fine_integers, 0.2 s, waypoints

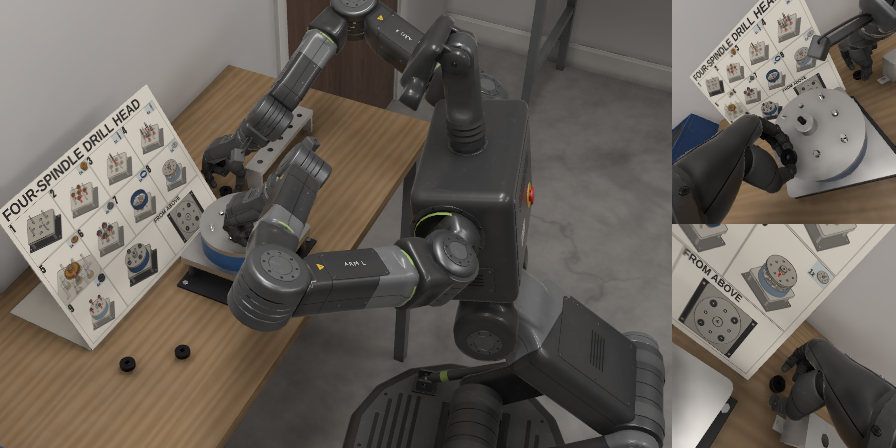R 544 -113 27, 0 0 -100, 99 -17 0, 24, tips 15 20 124, 15 74 126, 7 43 74, -10 40 66, -22 39 59. L 407 121 128, 0 1 -100, -100 3 0, 17, tips 16 -29 123, 25 -63 125, 7 -60 125, -10 -43 56, -22 -42 51. Camera -45 1357 1391, 17 -71 -68, -97 -23 0
54354,-11343,2703,-24011,-20219,-69,2393,1455,1974,12437,1481,7423,12555,651,4313,7393,-996,4048,6567,-2160,3942,5907,40683,12145,12760,-21809,22508,22,1719,1603,-2947,12345,2463,-6290,12516,675,-6044,12487,-1006,-4272,5609,-2167,-4172,5113

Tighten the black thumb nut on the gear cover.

54346,-11348,2708,-24007,-20216,-77,2399,1469,1949,12439,1484,7455,12555,651,4314,7404,-994,4052,6532,-2156,3942,5916,40578,12065,12750,-21576,22860,-17,241,1344,-6312,10854,2037,-4262,11723,567,-4756,11893,-1057,-4230,5653,-2126,-4171,5113
